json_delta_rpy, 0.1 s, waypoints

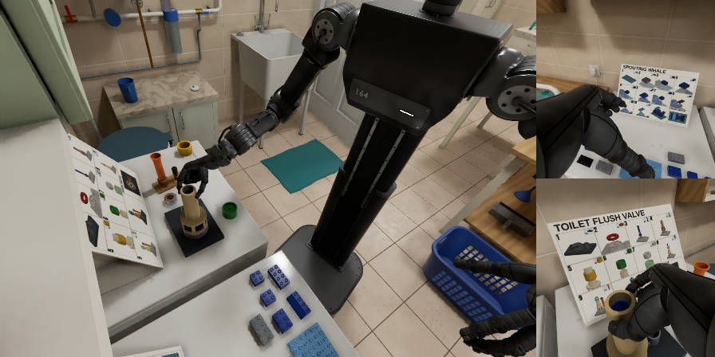R 525 -282 1041, 63 31 -71, 44 -90 0, 22, tips 12 17 104, 14 64 106, 5 38 53, -8 36 47, -18 35 43. L 464 280 1257, 21 -60 -77, -94 -34 1, 81, tips 13 10 103, 18 -89 104, 3 -90 105, -11 -90 102, -24 -88 86. Base. Camera 749 148 1581, -56 -42 -71, -67 74 9

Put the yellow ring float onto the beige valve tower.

{"right": {"position": {"x": -1.2, "y": 0.5, "z": 1.2}, "rotation": {"roll": -0.1, "pitch": 0.0, "yaw": -0.3}, "grip": 0.09, "thumb": {"thumb_x": 4.0, "thumb_y": 18.9, "thumb_z": -5.0}, "index": {"index_x": 1.9, "index_y": -26.3, "index_z": -8.0}, "ring": {"ring_x": -0.1, "ring_y": 0.2, "ring_z": 0.0}, "little": {"little_x": 0.6, "little_y": -0.9, "little_z": 0.9}}, "left": {"position": {"x": -1.0, "y": 0.3, "z": 0.2}, "rotation": {"roll": 0.0, "pitch": -0.1, "yaw": 0.0}}, "base": {"forward": -0.1, "left": -0.1, "turn_left": 0.0}}
